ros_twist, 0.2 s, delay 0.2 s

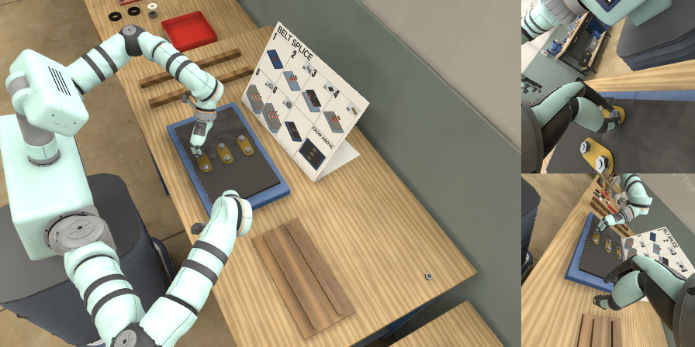R 431 -266 999, 0 0 -100, 41 91 0, 17, tips 13 19 105, 13 60 105, 5 36 62. L 450 16 909, 0 0 -100, 64 77 0, 5, tips 14 -27 104, 14 -52 106, 5 -38 53. Base. Camera 290 -717 1887, 25 50 -83, 90 -44 0

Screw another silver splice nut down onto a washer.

right_twist: {linear: {x: 0.000, y: 0.000, z: 0.000}, angular: {x: 0.00, y: 0.00, z: 0.00}}
right_gripper: {position: 0.017}
right_thumb: {thumb_x: 0.000, thumb_y: 0.000, thumb_z: 0.000}
right_index: {index_x: 0.000, index_y: 0.000, index_z: 0.000}
right_middle: {middle_x: 0.000, middle_y: 0.000, middle_z: 0.000}
left_twist: {linear: {x: 0.000, y: 0.000, z: 0.000}, angular: {x: 0.00, y: 0.00, z: 0.00}}
left_gripper: {position: 0.013}
left_thumb: {thumb_x: 0.000, thumb_y: 0.022, thumb_z: 0.000}
left_index: {index_x: 0.000, index_y: -0.029, index_z: -0.002}
left_middle: {middle_x: 0.000, middle_y: 0.000, middle_z: 0.000}
cmd_vel: {linear: {x: 0.000, y: 0.000}, angular: {z: 0.00}}
